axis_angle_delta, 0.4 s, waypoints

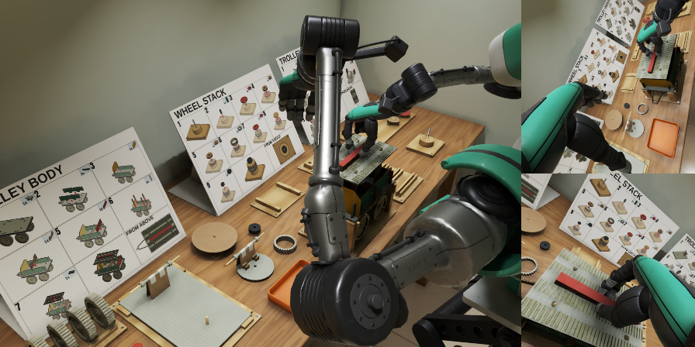R 451 33 216, 2 5 -100, 98 22 2, 11, tips 15 31 125, 24 56 127, 7 57 126, -10 43 56, -21 41 52. L 320 310 414, 0 0 -100, -87 50 0, 96, tips 15 12 123, 21 -106 124, 4 -106 125, -13 -107 122, -28 -104 102. Base. Camera -204 829 812, 66 -51 -55, -61 -79 1

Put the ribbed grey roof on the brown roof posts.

right position: -0.2 -0.2 2.7; rotation: -0.69 0.70 0.19 0.1; gripper: 1.7; thumb: 0.0 -0.3 0.0; index: 0.0 0.3 0.0; middle: 0.0 0.3 0.0; ring: 0.0 0.0 0.0; little: 0.0 0.1 0.0
left position: 0.0 0.0 0.0
base: 0.0 0.0 0.0
